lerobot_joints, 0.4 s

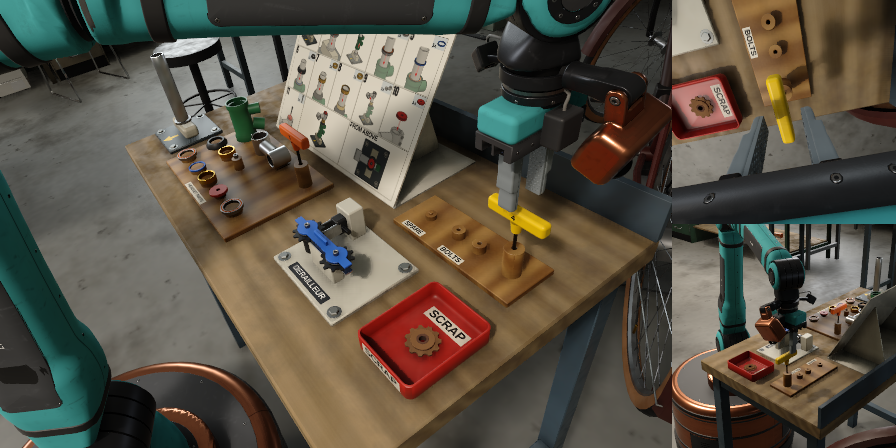R joints 4 4 96 0 79 65, 698 -43 947, 0 0 -100, 94 35 0, 36. Camera 444 -429 1291, 7 77 -64, 96 -22 -15
{"j1.pos": 3.9, "j2.pos": 4.1, "j3.pos": 96.5, "j4.pos": 0.2, "j5.pos": 79.2, "j6.pos": 65.3, "grip.pos": 32}

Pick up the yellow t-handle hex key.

{"j1.pos": 3.9, "j2.pos": 4.4, "j3.pos": 97.9, "j4.pos": 0.2, "j5.pos": 77.5, "j6.pos": 65.4, "grip.pos": 32}
